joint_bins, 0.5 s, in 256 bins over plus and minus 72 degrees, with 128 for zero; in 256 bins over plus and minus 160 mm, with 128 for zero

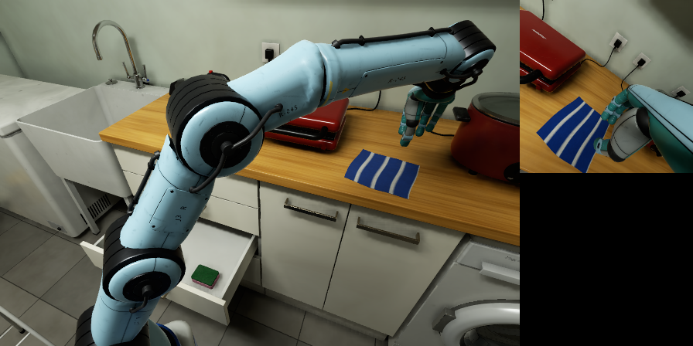R joints 89 28 -3 65 27 63 -49, 355 -768 642, 0 0 -100, 68 -73 0, 38, tips 18 28 148, 25 83 149, 5 84 149, -15 84 145, -33 87 130. Camera -63 -197 1000, 73 -29 -62, -38 -92 -2

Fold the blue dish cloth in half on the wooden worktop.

118 124 137 143 120 101 144 85 128 128 128 128 128 128 128 128 128 128 128 128 128 128 128
